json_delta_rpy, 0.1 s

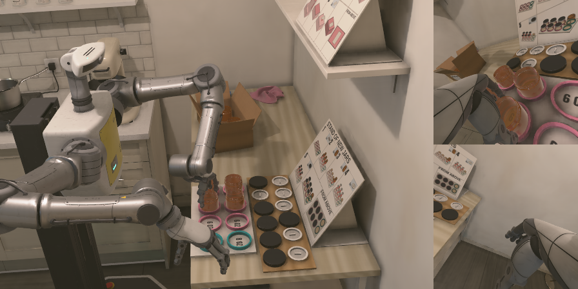R 446 -516 252, 0 0 -100, 99 -17 0, 104, tips 9 -10 133, 25 112 135, 6 113 135, -11 113 131. L 446 5 61, 5 -1 -100, -50 -87 -2, 49, tips 11 -7 134, 17 -95 135, 7 -48 68, -11 -47 60. Base. Camera 539 -1391 1101, -3 86 -50, 100 1 -5

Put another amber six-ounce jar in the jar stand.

{"left": {"grip": 0.53, "thumb": {"thumb_x": 0.2, "thumb_y": -1.2, "thumb_z": 0.0}, "middle": {"middle_x": 0.0, "middle_y": 0.7, "middle_z": 2.0}, "ring": {"ring_x": 0.0, "ring_y": -0.1, "ring_z": 1.1}}}
